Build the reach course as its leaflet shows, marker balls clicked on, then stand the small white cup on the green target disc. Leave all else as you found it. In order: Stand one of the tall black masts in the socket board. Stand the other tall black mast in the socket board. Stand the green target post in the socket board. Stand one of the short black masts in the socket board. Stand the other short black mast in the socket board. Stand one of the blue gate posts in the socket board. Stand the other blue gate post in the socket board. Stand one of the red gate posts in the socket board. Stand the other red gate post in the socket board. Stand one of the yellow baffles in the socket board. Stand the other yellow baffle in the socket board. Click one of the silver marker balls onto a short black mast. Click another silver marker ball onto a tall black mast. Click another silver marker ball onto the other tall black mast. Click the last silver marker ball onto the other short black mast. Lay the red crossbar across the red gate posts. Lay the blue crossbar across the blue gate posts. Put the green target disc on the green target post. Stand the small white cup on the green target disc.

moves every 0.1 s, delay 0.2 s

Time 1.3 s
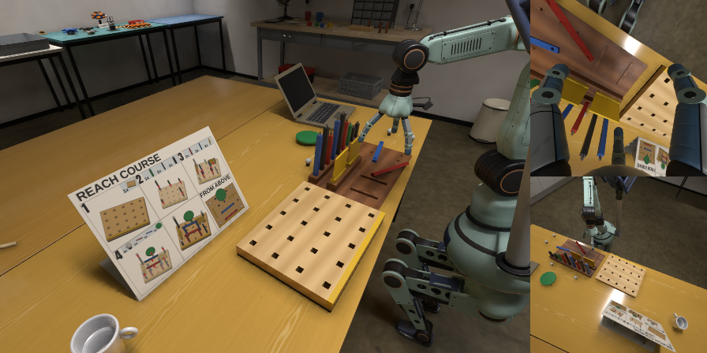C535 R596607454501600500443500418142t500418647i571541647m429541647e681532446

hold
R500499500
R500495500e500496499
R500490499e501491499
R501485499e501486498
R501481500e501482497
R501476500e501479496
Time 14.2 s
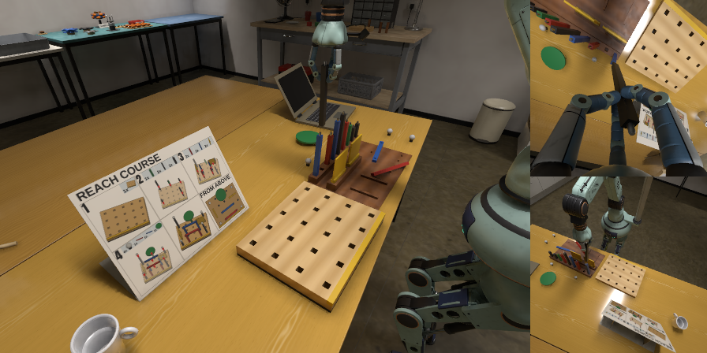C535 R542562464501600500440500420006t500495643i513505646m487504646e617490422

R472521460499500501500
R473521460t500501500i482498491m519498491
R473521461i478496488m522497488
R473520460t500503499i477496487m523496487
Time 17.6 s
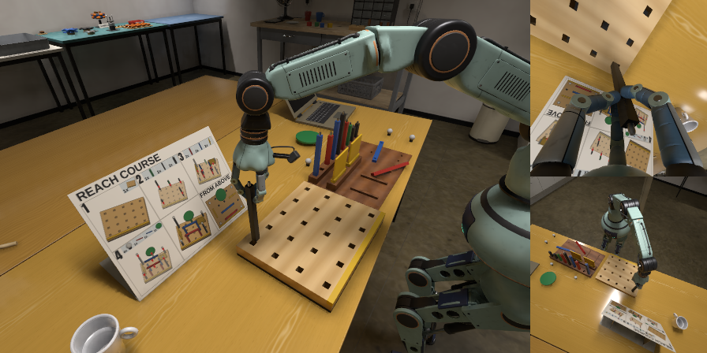C535 R492609387495600494441492420006t500495643i513504646m487504646e579526396

R501501502497500502500
R501501502497500502500
R501501501498501502500
R500502501t500504498i482497491m519497490
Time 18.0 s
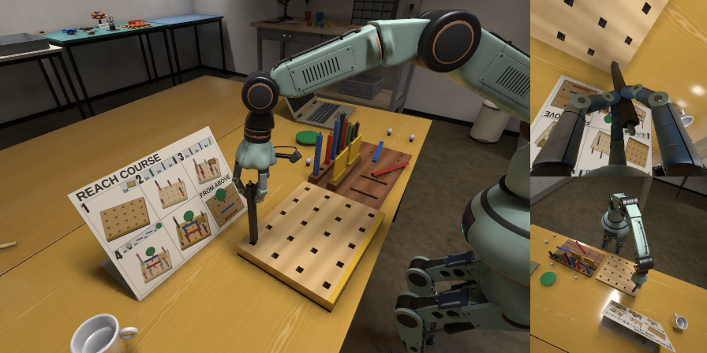C535 R492610388492599489441486421006t500494643i513504645m487504646e581523399

R500504500499500501500
R500505500
R500505500
R500505500
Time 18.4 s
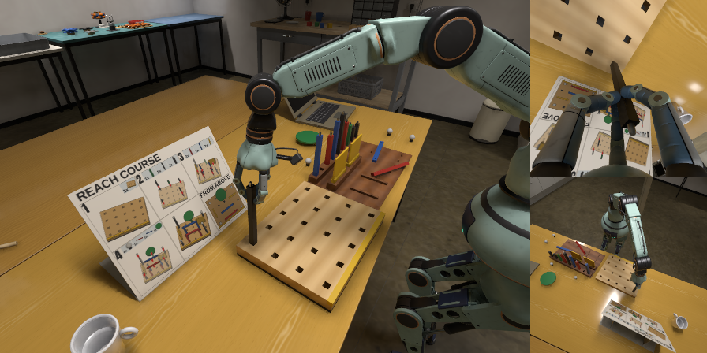C535 R492611388490599488440484421006t500495643i513504646m487504646e581522399

R500505500t500503498
R500505500
R500505500t500503499m518497491
R500505500
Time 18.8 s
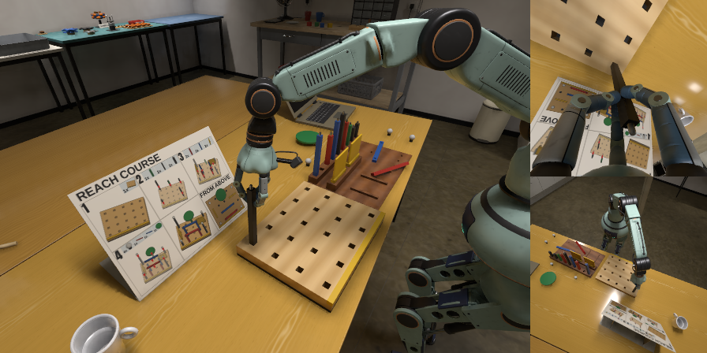C535 R492613388490599488440484421006t500495643i513504646m487504646e581523399

R500505500
R500505500
R500505500t500502499i483498492m518498491
R500505501t500501499m517498491
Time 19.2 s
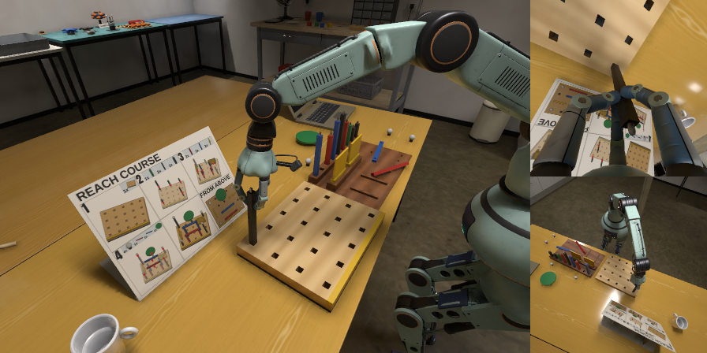C535 R492616388490599488440484421006t500495643i513504646m487504646e580524399

R500505501i484498492m517498492
R500505500
R500505500
Rt500502499i482497491m518497491
